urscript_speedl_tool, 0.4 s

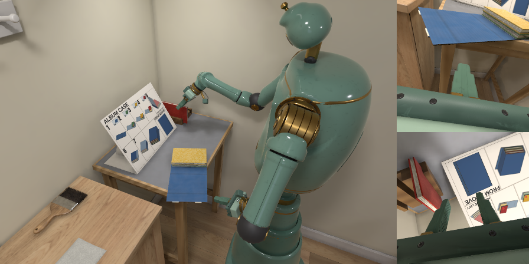R -89 735 1256, -64 76 -2, -30 -27 -91, 47. L 95 916 759, -82 31 49, 51 -1 86, 0. Base. Camera 1733, 1 59 81, 100 -1 0

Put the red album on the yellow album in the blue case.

speedl(in_tool([-0.054, -0.134, 0.049, 0.54, -0.13, -0.22]), a=5) # right
rq_move(157) # right
speedl(in_tool([0.000, 0.000, 0.000, 0.00, 0.00, 0.00]), a=5) # left
rq_move(255) # left
set_base([0.000, 0.000, 0.000])
